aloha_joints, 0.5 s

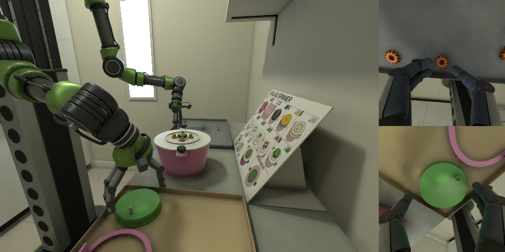R joints 13 4 76 39 -65 104, 510 -258 50, 0 0 -100, -64 -77 0, 116, tips 0 -67 145, 12 66 147, -12 66 147. L joints 27 1 80 36 -95 67, 421 323 46, 0 2 -100, 10 -100 -2, 36, tips 0 27 145, 12 -26 146, -12 -26 146. Torso joints 800. Base. Camera 727 -580 336, -24 93 -29, 97 25 -1
[0.465, 0.011, 1.389, 0.626, -1.660, 1.176, 0.29, 0.000, 0.027, 0.145, 0.012, -0.026, 0.146, -0.012, -0.026, 0.146, 0.235, 0.068, 1.328, 0.687, -1.143, 1.809, 0.92, 0.000, -0.067, 0.145, 0.012, 0.066, 0.147, -0.012, 0.066, 0.147, 0.800, 0.000, 0.000, 0.000]

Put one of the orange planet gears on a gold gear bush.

[0.462, 0.025, 1.318, 0.625, -1.612, 1.145, 0.29, 0.000, 0.027, 0.145, 0.012, -0.027, 0.146, -0.012, -0.027, 0.146, 0.235, 0.068, 1.327, 0.687, -1.143, 1.809, 0.92, 0.000, -0.067, 0.145, 0.012, 0.065, 0.147, -0.012, 0.065, 0.147, 0.800, 0.000, 0.000, 0.000]
